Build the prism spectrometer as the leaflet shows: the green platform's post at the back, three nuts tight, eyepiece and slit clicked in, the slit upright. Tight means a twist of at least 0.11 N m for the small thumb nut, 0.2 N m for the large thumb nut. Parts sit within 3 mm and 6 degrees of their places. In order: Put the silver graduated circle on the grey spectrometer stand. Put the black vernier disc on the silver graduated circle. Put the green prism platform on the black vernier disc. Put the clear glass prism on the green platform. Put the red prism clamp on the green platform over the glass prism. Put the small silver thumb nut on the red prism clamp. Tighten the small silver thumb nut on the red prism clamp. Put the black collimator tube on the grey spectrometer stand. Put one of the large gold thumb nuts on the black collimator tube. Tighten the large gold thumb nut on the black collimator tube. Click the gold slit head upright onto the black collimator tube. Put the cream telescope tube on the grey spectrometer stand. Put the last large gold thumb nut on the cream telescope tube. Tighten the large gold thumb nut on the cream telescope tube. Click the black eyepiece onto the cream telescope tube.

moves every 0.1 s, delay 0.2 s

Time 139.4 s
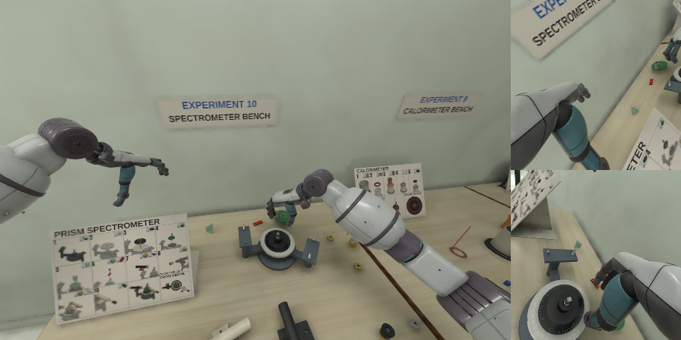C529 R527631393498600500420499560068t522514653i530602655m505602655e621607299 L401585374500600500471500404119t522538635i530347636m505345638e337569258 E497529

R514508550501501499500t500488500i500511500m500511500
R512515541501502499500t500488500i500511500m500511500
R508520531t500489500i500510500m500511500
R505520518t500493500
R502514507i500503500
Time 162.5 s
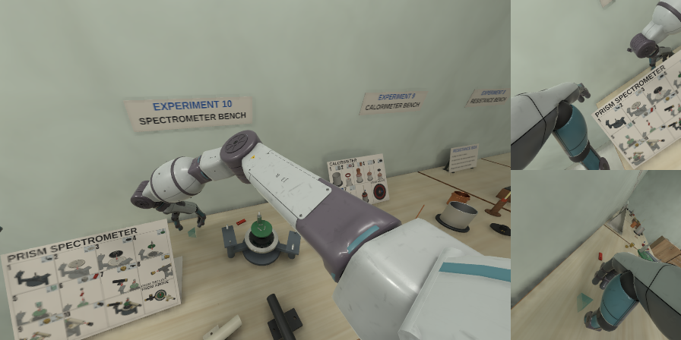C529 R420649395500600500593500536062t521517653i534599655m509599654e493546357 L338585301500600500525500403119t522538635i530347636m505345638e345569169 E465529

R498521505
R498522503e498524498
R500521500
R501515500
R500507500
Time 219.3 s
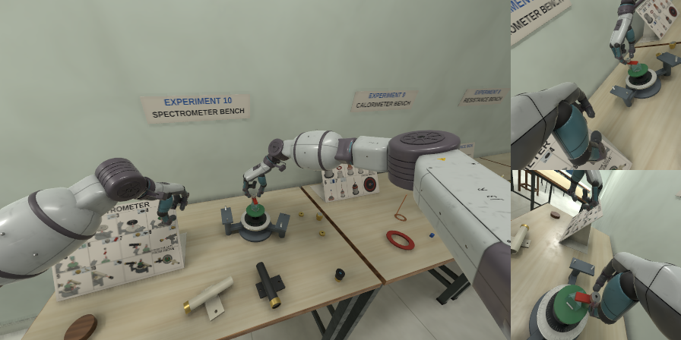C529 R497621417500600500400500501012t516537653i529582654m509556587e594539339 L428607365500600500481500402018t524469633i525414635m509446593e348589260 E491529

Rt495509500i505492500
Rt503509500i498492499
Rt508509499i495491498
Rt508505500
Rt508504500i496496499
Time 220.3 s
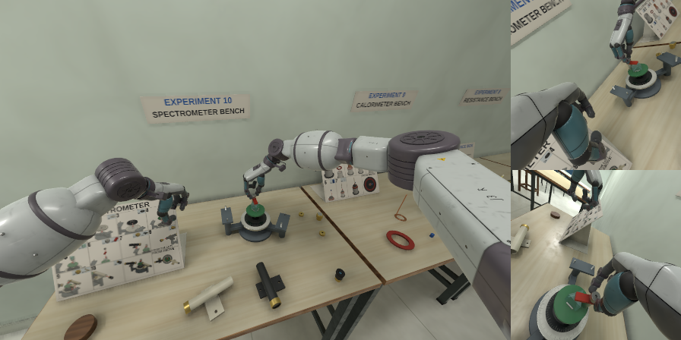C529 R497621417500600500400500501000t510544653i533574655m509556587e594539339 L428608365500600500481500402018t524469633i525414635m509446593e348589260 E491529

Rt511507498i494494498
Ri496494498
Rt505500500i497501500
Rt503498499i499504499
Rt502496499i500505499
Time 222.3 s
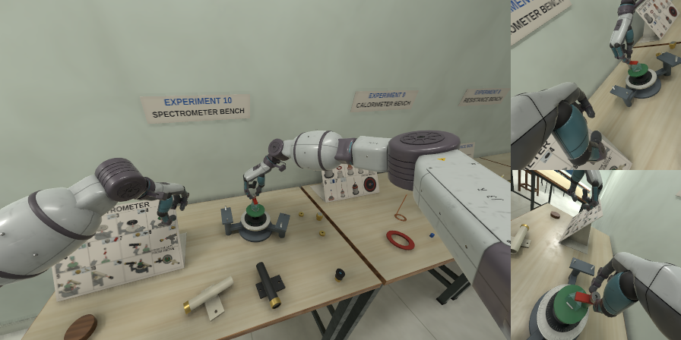C529 R497621417500600500400500501002t512543653i532575655m509556587e594539339 L428608365500600500481500402018t524469633i525414635m509446593e348589260 E491529

Rt510507498i495494498
Rt509508498
Rt504499500i498502500
Rt502496499i500505500
Rt499496499i501504500
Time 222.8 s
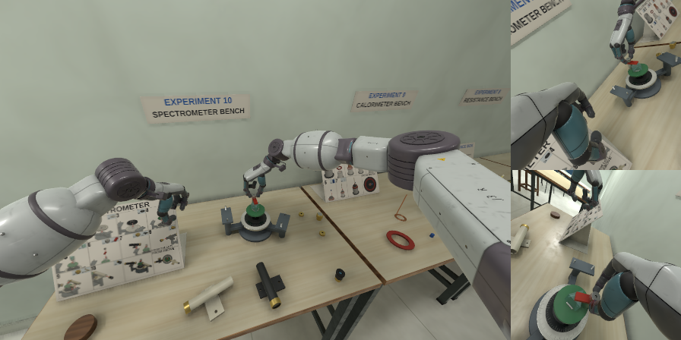C529 R497621417500600500400500501007t521539654i524578655m509556587e594539339 L428607365500600500481500402018t524469633i525414635m509446593e348589260 E491529

Rt493499500i506502500
Rt487503500i512497500
Rt485508500i514493500
Rt489509500i510492500
Rt497509500i503492499
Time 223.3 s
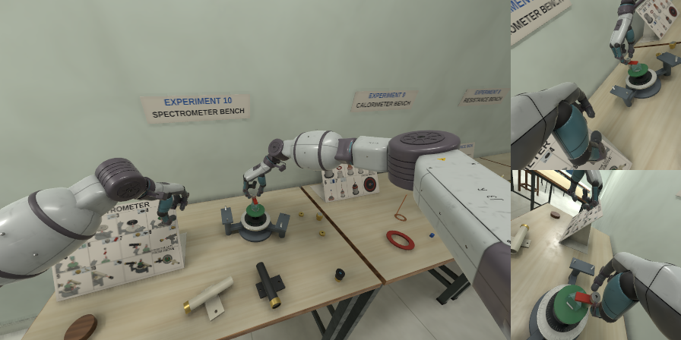C529 R497621417500600500400500501008t509539653i536579655m509556587e594539339 L428608365500600500481500402018t524469633i525414635m509446593e348589260 E491529

Rt504509499i497491498
Rt508509499i495491498
Rt508505500i496495499
Rt508504500
Rt508504499i496496498
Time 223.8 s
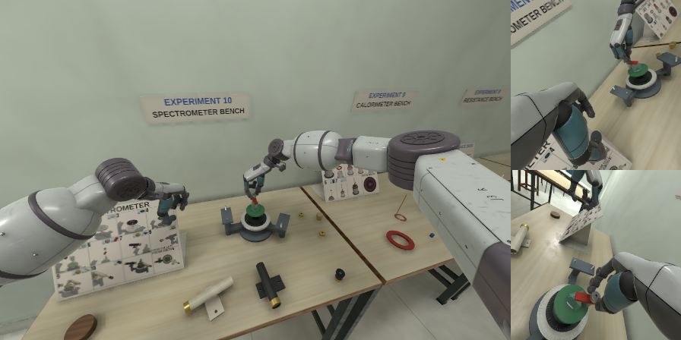C529 R497621417500600500400500501000t507547653i537571654m509556587e594539339 L428608365500600500481500402018t524469633i525414635m509446593e348589260 E491529

Rt509504499i495497498
Rt510504498i494497498
Rt511505498i494496498
Rt512506498i494495498
Rt511507498i495494498
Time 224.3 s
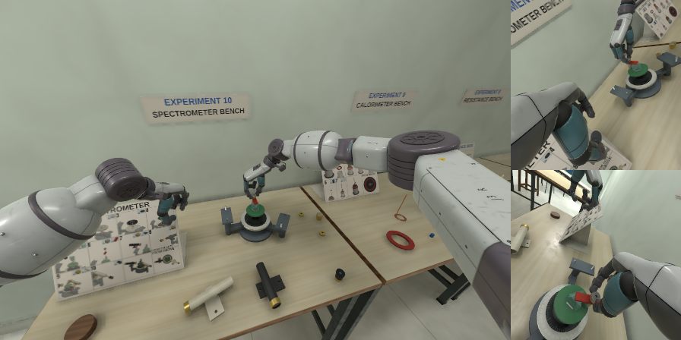C529 R497621417500600500400500501003t512542653i531576655m509556587e594539339 L428608365500600500481500402018t524469633i525414635m509446593e348589260 E491529

Ri496493498
Rt504500499i497501499
Rt502497499i498504499
Rt501496499i500505499
R500500500t496498500i504503500
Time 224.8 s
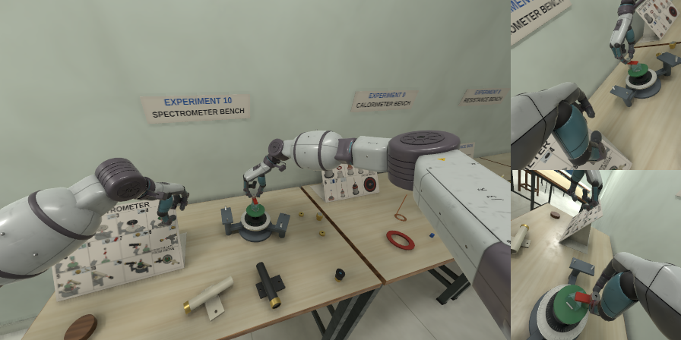C529 R497621417500600500400500501009t520539653i523579654m509556587e594539339 L428607365500600500481500402018t524469633i525414635m509446593e348589260 E491529

Rt490501500i510499500
Rt485506500i514494500
Rt487509500i513492500
Rt494509500i506492500
Rt502509499i499492499
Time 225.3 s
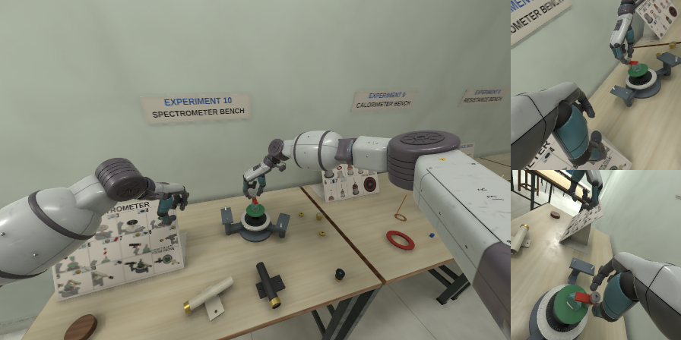C529 R497621417500600500400500501005t506541653i538577654m509556587e594539339 L428608365500600500481500402018t524469633i525414635m509446593e348589260 E491529

Rt507509499i495491498
Rt508506500i495494499
hold
Rt508504500i496496499
Rt509504499i496496498
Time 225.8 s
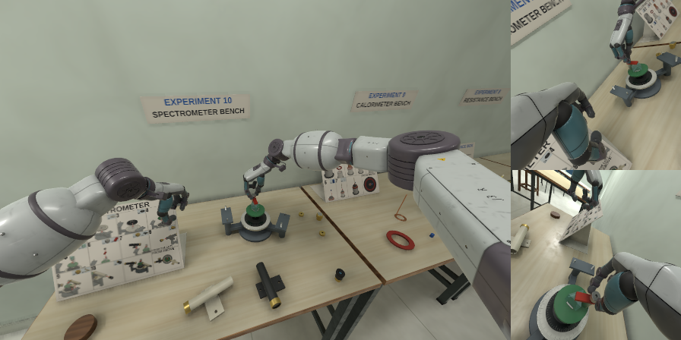C529 R497621417500600500400500501000t507547653i536572655m509556587e594539339 L428607365500600500481500402018t524469633i525414635m509446593e348589260 E491529

Rt510504499i495496498
Rt511504498i494496497
Rt511505498i493496498
Rt511506498i494495498
Rt510508498i496493498
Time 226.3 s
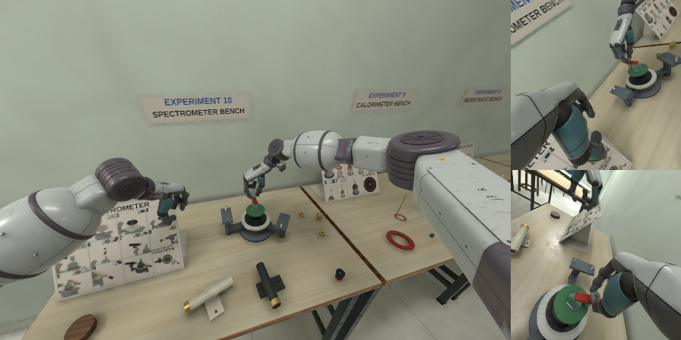C529 R497621417500600500400500501004t514542653i529576655m509556587e594539339 L428608364500600500481500402018t524469633i525414635m509446593e348589260 E491529

Rt505500500i497501500
Rt503498499i499503499
Rt501496499i499505500
Rt499497499i502503500
R500500500t492500500i507500500
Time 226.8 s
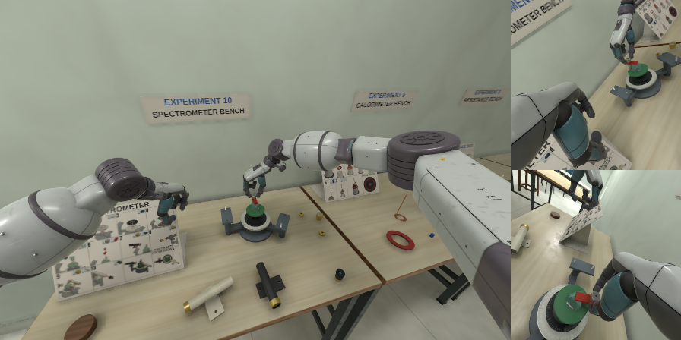C529 R497621417500600500400500501010t521538653i524581654m509556587e594539339 L428608365500600500481500402018t524469633i525414635m509446593e348589260 E491529

Rt487504500i513496500
Rt485508500i514492500
Rt490509500i509492500
Rt498509500i502492499
Rt505509499i496492498
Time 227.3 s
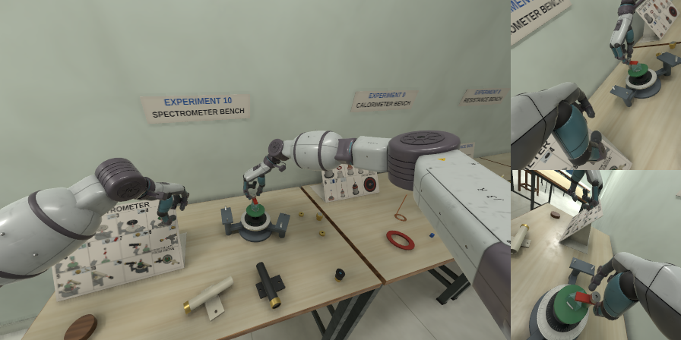C529 R497621417500600500400500501002t505543653i540575655m509556587e594539339 L428608365500600500481500402018t524469633i525414635m509446593e348589260 E491529

Rt508509499i494491498
Rt508505500i496495499
Rt508504500i496496499
Rt509503499i496496498
Rt510504499i495497498
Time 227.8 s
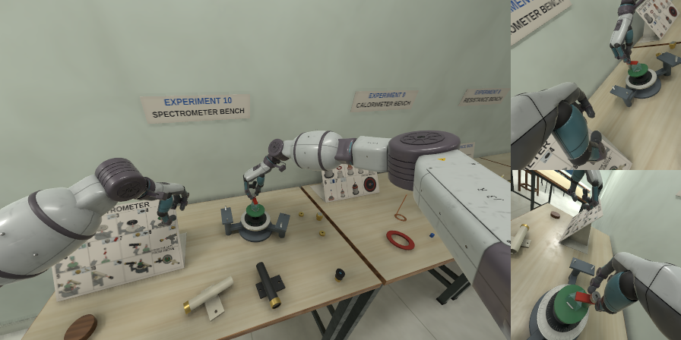C529 R497621417500600500400500501000t507547653i536572655m509556587e594539339 L428607365500600500481500402018t524469633i525414635m509446593e348589260 E491529

Rt511504498i495496497
Rt511505498i494496498
Rt511506498i494495498
Rt510507498i494494498
Rt509508498
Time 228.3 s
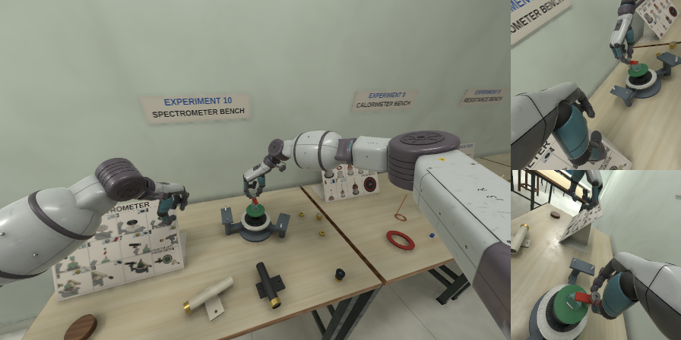C529 R497621417500600500400500501005t515541653i528577655m509556587e594540339 L428608364500600500481500402018t524469633i525414635m509446593e348589260 E491529

Rt504499500i498502500
Rt502497499i500505500
Rt500496499
Rt495498500i505502500
Rt489502500i511498500
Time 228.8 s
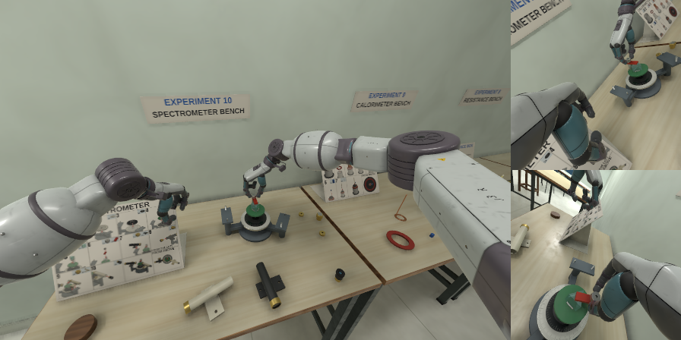C529 R497621417500600500400500501011t521537653i524581655m509556587e594539339 L428607365500600500481500402018t524469633i525414635m509446593e348589260 E491529

Rt485507500i514493500
Rt487509500i512492500
Rt495509499i505492499
Rt503509499i498492498
Rt507509499i494491498
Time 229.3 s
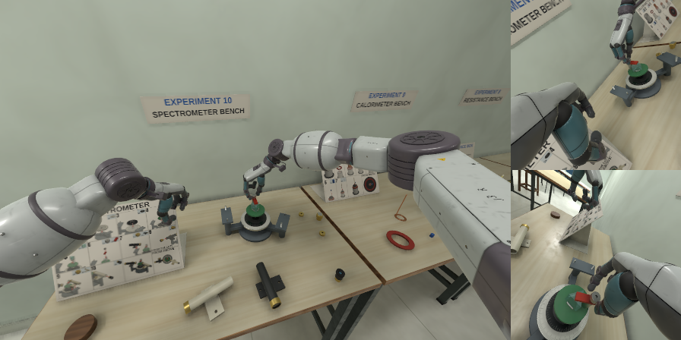C529 R497621417500600500400500501000t504544653i540574655m509556587e594539339 L428608365500600500481500402018t524469633i525414635m509446593e348589260 E491529

Rt508505500i495494499
Rt508504500
Rt508504499i496496498
Rt509504499i496497498
Rt510504499i494497498
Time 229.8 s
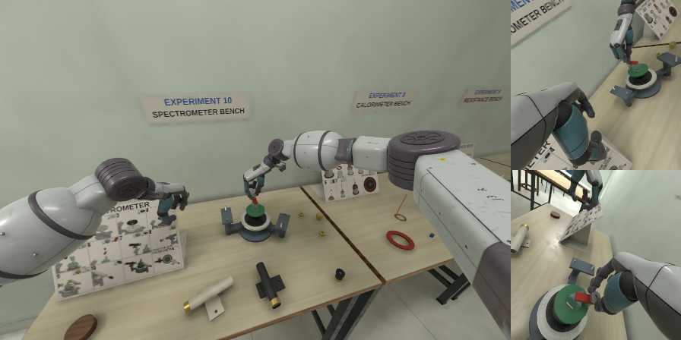C529 R497621417500600500400500501000t508546653i536572655m509556587e594539339 L428607365500600500481500402018t524469633i525414635m509446593e348589260 E491529

Rt511505498i494496498
Rt511505498i493495498
Rt511507498i495494498
Rt510508498i496494498
Rt505500500i497501500
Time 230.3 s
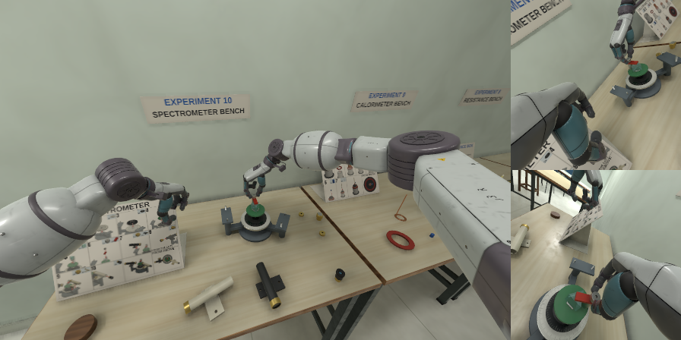C529 R497621417500600500400500501006t517540653i526577655m509556587e594539339 L428608365500600500481500402018t524469633i525414635m509446593e348589260 E491529

Rt503498499i499504499
Rt501496499i500505499
Rt497498499i503503499
Rt491500500i509500501
Rt485505500i513495501
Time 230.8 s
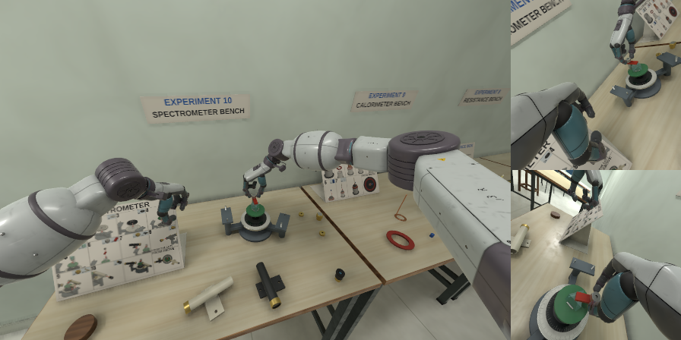C529 R497621417500600500400500501012t521537653i524582654m509556587e594539339 L428608365500600500481500402018t524469633i525414635m509446593e348589260 E491529

Rt485509500i513492500
Rt492509500i507492499
Rt501509500i501492499
Rt507509499i496491498
Rt508509499i495491498
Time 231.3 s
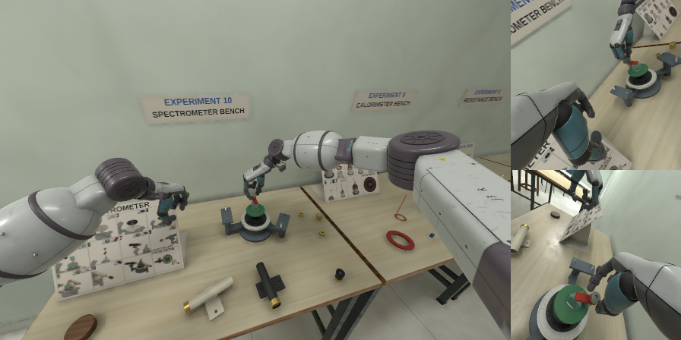C529 R497621417500600500400500501000t505546653i539573654m509556587e594539339 L428607365500600500481500402018t524469633i525414635m509446593e348589260 E491529

Rt508504500i496495499
Ri496496499
Rt509503499i496497498
R500501500t510504499i495497498
Rt511504498i494497498
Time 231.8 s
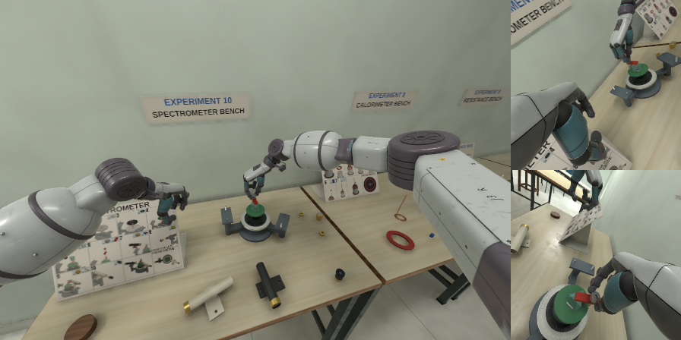C529 R497621417500600500400500501000t508546653i535572655m509556587e594539339 L428607365500600500481500402018t524469633i525414635m509446593e348589260 E491529

Rt511505498i493496498
Rt511506498i494495498
Rt510507498i495494498
hold
Rt504499500i498502500
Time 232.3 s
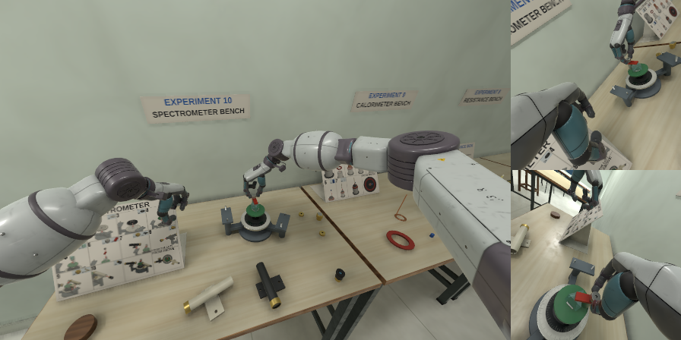C529 R497621417500600500400500501006t518540653i526578655m509556587e594540339 L428608365500600500481500402018t524469633i525414635m509446593e348589260 E491529

Rt502496499i500505500
Rt499496499i501504500
Rt493499500i506501500
Rt487503500i511497500
Rt485508500i514493500
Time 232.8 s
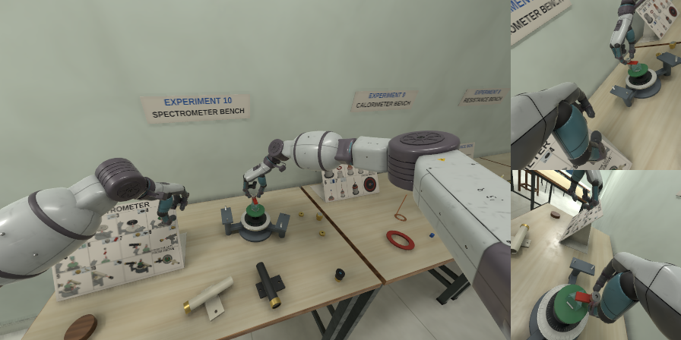C529 R497621417500600500400500501012t519536653i526582655m509556587e594540339 L428608365500600500481500402018t524469633i525414635m509446593e348589260 E491529

Rt489509500i510492500
Rt497509500i504492499
Rt504509499i497491498
Rt508509499i495491498
Rt508505500i496495499
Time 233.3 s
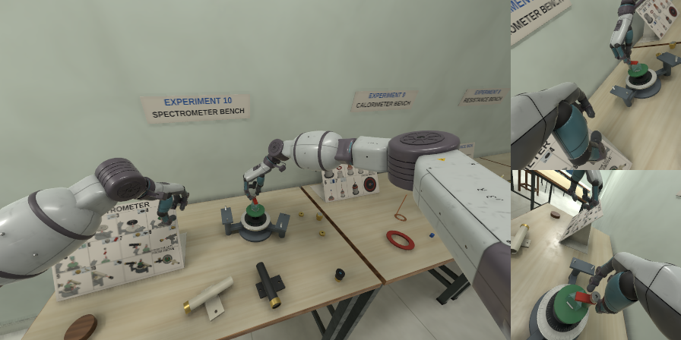C529 R497621417500600500400500501000t505547653i539571654m509556587e594540339 L428607365500600500481500402018t524469633i525414635m509446593e348589260 E491529

Rt508504500i496496499
Rt509503499i496496498
Rt509503499i495497498
Rt510504498i494496497
Rt511505498i494496498
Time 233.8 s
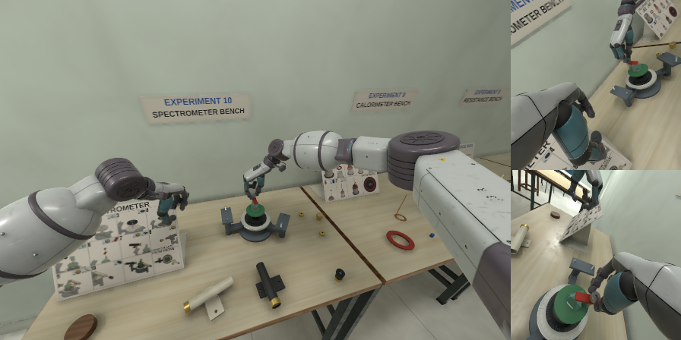C529 R497621417500600500400500501000t510545653i534573655m509556587e594540339 L428608365500600500481500402018t524469633i525414635m509446593e348589260 E491529

Rt511506498i494495498
Rt511507498i495494498
Ri496494498
Rt504500500i497502500
Rt502497499i499504500
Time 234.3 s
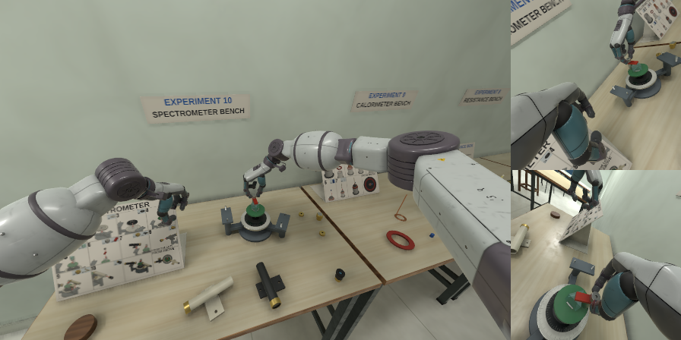C529 R497621417500600500400500501007t519540654i525577655m509556587e594540339 L428607365500600500481500402018t524469633i525414635m509446593e348589260 E491529

Rt501497499i500505500
Rt496498499i504503499
Rt490501500i510499500
Rt485506500i514494500
Rt487509500i513492500
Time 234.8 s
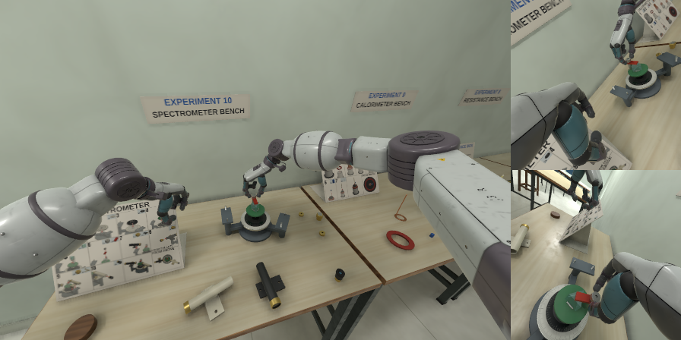C529 R497621417500600500400500501012t516537653i528582654m509556587e594540339 L428608365500600500481500402018t524469633i525414635m509446593e348589260 E491529

Rt494509500i506492500
Rt502509500i499492499
Rt507509499i495491498
Rt508506500i495493499
Rt507504500i496495499
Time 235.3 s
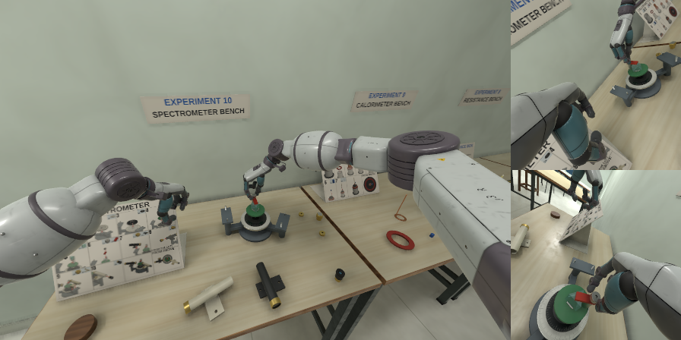C529 R497621417500600500400500501000t506548653i538571654m509556587e594540339 L428608365500600500481500402018t524469633i525414635m509446593e348589260 E491529

Rt508504499i496496498
Rt509504499i496496498
Rt510504499i495497498
Rt511504498i494496498
Rt511505498i493496498
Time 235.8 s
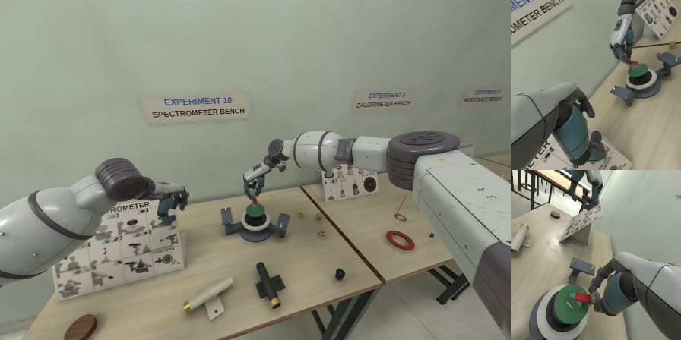C529 R497621417500600500400500501000t510544653i533574655m509556587e594540339 L428608365500600500481500402018t524469633i525414635m509446593e348589260 E491529

Rt511506498i494495498
Rt510508498i496494498
Rt505500499i497501499
Rt503498499i498503499
Rt501496499i499505499
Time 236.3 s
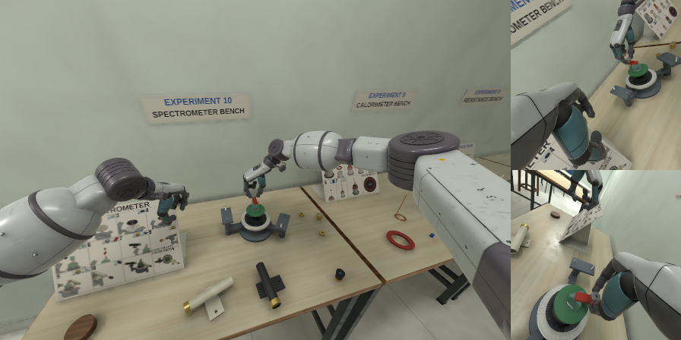C529 R497621417500600500400500501007t520539653i524578655m509556587e594540339 L428607365500600500481500402018t524469633i525414635m509446593e348589260 E491529

R500500500t499497500i502503500
Rt493500500i508501500
Rt487505500i513496500
Rt485509500i514492500
Rt490509500i509492500
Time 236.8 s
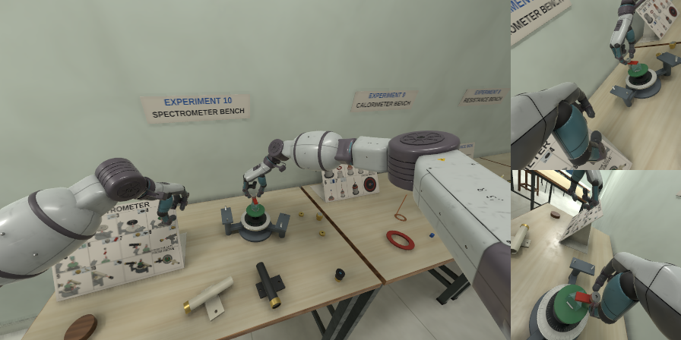C529 R497621417500600500400500501010t514538653i531581654m509556587e594540339 L428607365500600500481500402018t524469633i525414635m509446593e348589260 E491529

Rt498509500i502492500
Rt505509500i496491499
Rt508509499i494491498
Rt508505500i496495499
Rt508503499i496496498
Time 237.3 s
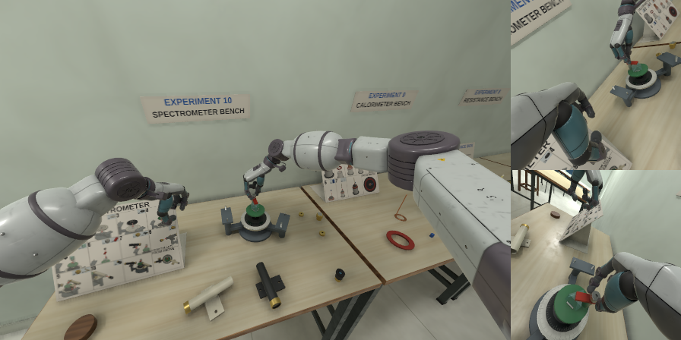C529 R497621417500600500400500501000t506548653i537571654m509556587e594540339 L428608365500600500481500402018t524469633i525414635m509446593e348589260 E491529

Rt509503499i496496498
Rt510503499i495496498
Rt510504499i494496498
Rt511505498i494496498
Rt511506498i494495498
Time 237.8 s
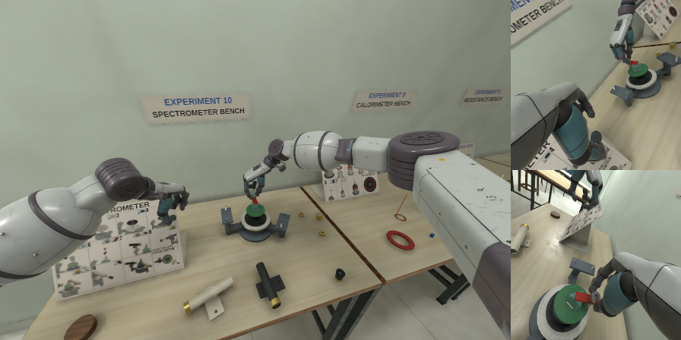C529 R497621417500600500400500501002t511543653i532574655m509556587e594540339 L428608365500600500481500402018t524469633i525414635m509446593e348589260 E491529

Rt511507497i495494497
hold
Rt504499499i498502499
Rt501497500i499505500
Ri500505500
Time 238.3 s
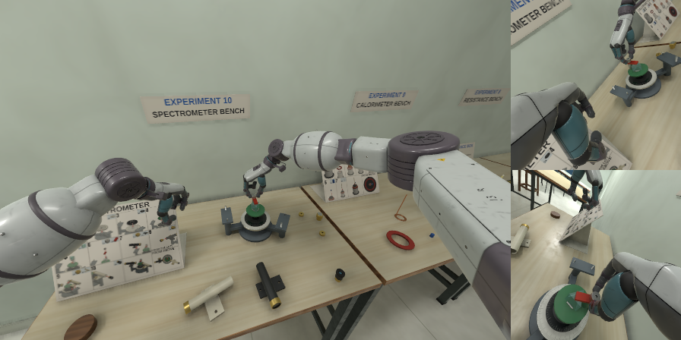C529 R497621417500600500400500501007t521539653i524578654m509556587e594540339 L428608364500600500481500402018t524469633i525414635m509446593e348589260 E491529

Rt495499500i505502500
Rt489502500i511498500
Rt485506500i514493500
Rt487508500i512492500
Rt495509500i505492500
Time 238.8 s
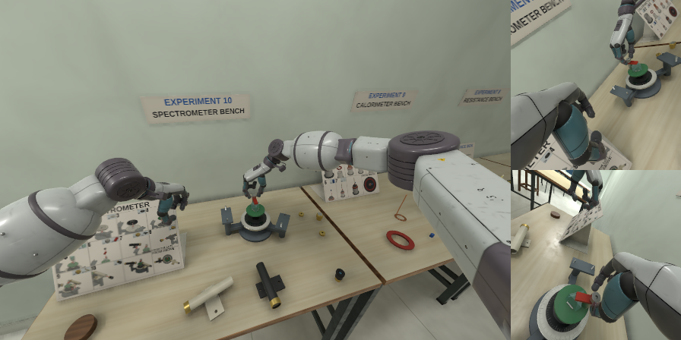C529 R497621417500600500400500501008t511539653i535580654m509556587e594540339 L428608365500600500481500402018t524469633i525414635m509446593e348589260 E491529

Rt503509499i498492499
Rt507510499i494491498
Rt508506500
Rt508504500i496496499
hold
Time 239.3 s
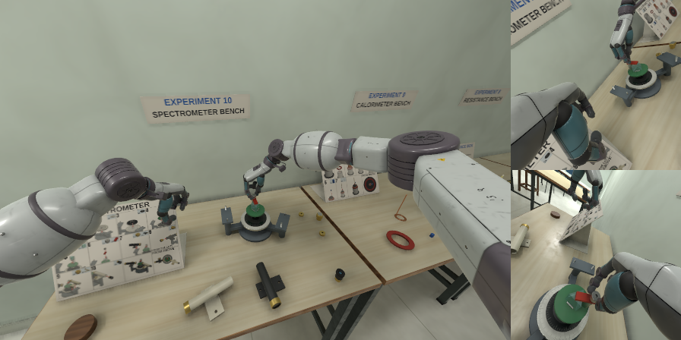C529 R497621417500600500400500501000t506548653i537571654m509556587e594540339 L428608365500600500481500402018t524469633i525414635m509446593e348589260 E491529

Rt509504499i495497498
Rt510504498i494496498
Rt511504498i493496498
Rt511505498i494495498
Rt511507498i495495498
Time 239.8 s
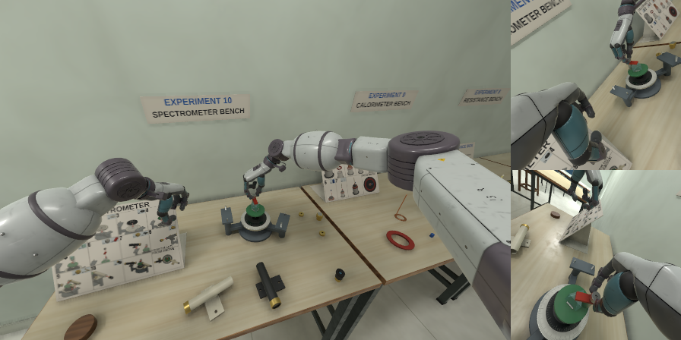C529 R497621417500600500400500501003t512542653i530575655m509556587e594540339 L428608365500600500481500402018t524469633i525414635m509446593e348589260 E491529

Rt510508498i496494498
Rt506500499i497502499
Rt503498499i498504500
Rt502497499i500505500
Rt497498500i503503500
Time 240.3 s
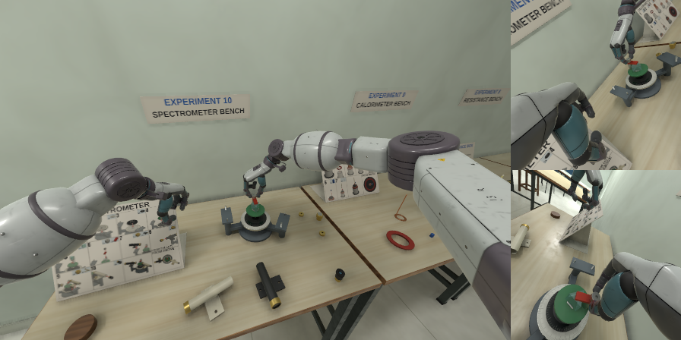C529 R497621417500600500400500501009t520538653i523579654m509556587e594540339 L428607365500600500481500402018t524469633i525414635m509446593e348589260 E491529

Rt491501500i509500500
Rt486505500i514495500
Rt486509500i513492500
Rt492509500i507492500
Rt500509500i500492499
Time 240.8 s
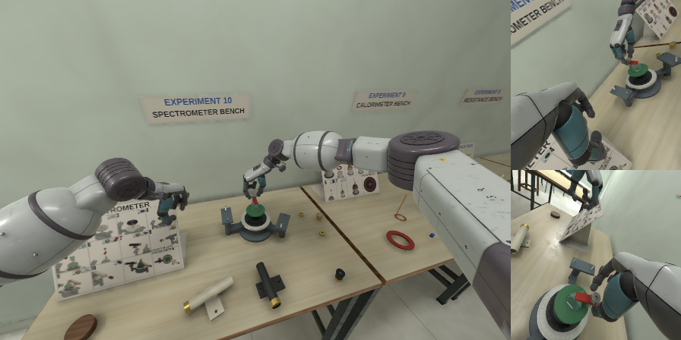C529 R497621417500600500400500501006t507541653i537577655m509556587e594540339 L428608365500600500481500402018t524469633i525414635m509446593e348589260 E491529

Rt507509499i496492498
Rt508509499i495492498
Rt508505500i496495499
Rt508504500i496496499
Rt509503499i495496498
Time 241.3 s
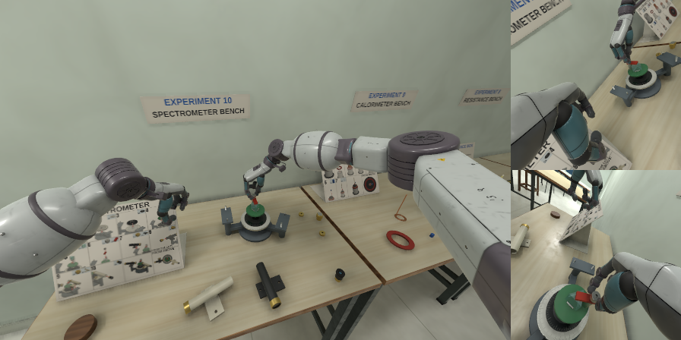C529 R497621417500600500400500501000t506548653i537571655m509556587e594540339 L428608365500600500481500402018t524469633i525414635m509446593e348589260 E491529

Rt511503499i495497498
Rt511504498i494497497
Rt512505498i494496498
Rt512506498i494495498
Rt511507498i495494498
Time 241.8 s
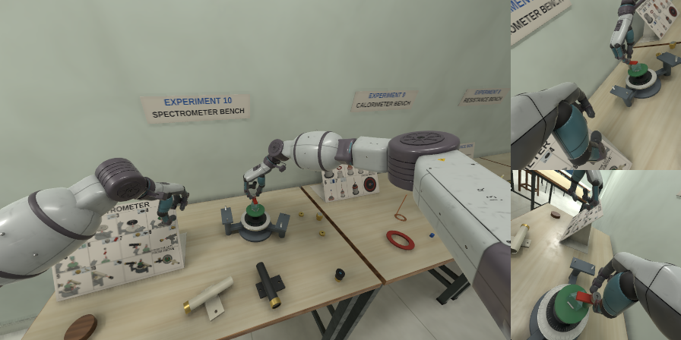C529 R497621417500600500400500500003t512542653i530575654m509556587e594540339 L428607365500600500481500402018t524469633i525414635m509446593e348589260 E491529

Rt510509498i497494498
Rt506507498i499496498
Rt504501499i499502500
Rt503497499i499506500
Rt503497500
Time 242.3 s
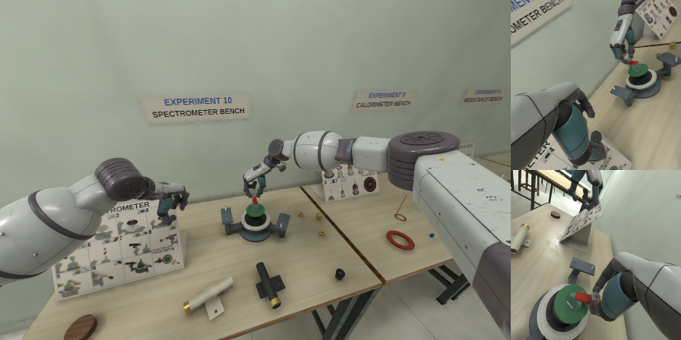C529 R497621417500600500400500500007t518539653i524578654m509556587e594540339 L428607365500600500481500402018t524469633i525414635m509446593e348589260 E491529

hold
Ri500501500
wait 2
Rt501499500m500500502
Rt501498500i500499500m500498505
hold
Ri500501501m500501501
